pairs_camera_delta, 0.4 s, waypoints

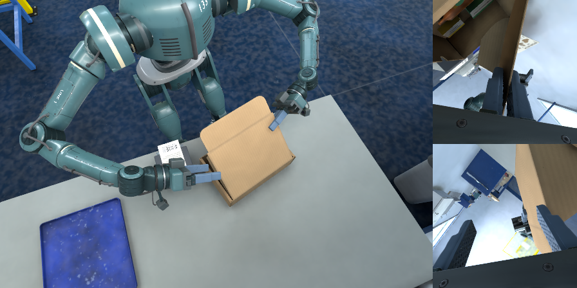R -18 78 689, 91 -6 40, -41 -16 90, 77. L 181 -58 808, -62 78 -11, 32 13 -94, 7. Base. Camera 876, -1 -42 -91

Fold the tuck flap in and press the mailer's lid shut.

R: position x=+31 y=-45 z=-9 rotation rx=-2.6 ry=-14.0 rz=+21.6 grip=+3 | L: position x=-1 y=+1 z=+1 rotation rx=+0.3 ry=-0.6 rz=+0.4 grip=-7 | base forward=+0 left=+0 turn_left=+0.0
